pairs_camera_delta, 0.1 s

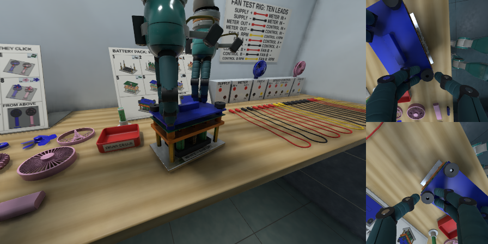R 51 -75 341, 0 91 42, -26 41 -88, 28, tips 0 -23 146, 12 22 146, -12 22 146. L -25 -19 220, 0 91 42, 14 42 -90, 28, tips 0 23 145, 12 -21 146, -12 -22 147. Head -6 25. Camera 201, 0 -91 -42

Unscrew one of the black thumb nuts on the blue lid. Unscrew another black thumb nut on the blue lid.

R: position x=+0 y=+0 z=+0 rotation rx=+0.0 ry=+27.2 rz=+12.7 grip=-1 thumb thumb_x=+0 thumb_y=+0 thumb_z=+0 index index_x=+0 index_y=+0 index_z=+0 middle middle_x=+0 middle_y=-1 middle_z=+0 | L: position x=+0 y=+0 z=+0 rotation rx=+0.0 ry=+27.9 rz=+12.4 grip=-1 thumb thumb_x=+0 thumb_y=+0 thumb_z=+0 index index_x=+0 index_y=+0 index_z=+0 middle middle_x=+0 middle_y=+0 middle_z=+0
